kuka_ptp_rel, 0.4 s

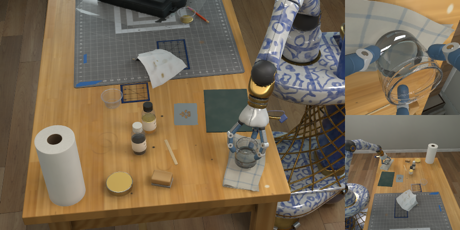R joints -59 32 -1 95 2 29 -1, 369 505 57, 21 35 -91, 49 77 41, 67, tips 0 -38 145, 37 22 144, -38 22 145. Torso joints 526. Camera 700 1675 1353, -6 -72 -69, -99 11 -3

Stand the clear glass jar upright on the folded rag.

PTP_REL {A1 0.04, A2 0.70, A3 0.06, A4 0.30, A5 -0.01, A6 -1.01, A7 0.00}
GRIP(52.8)
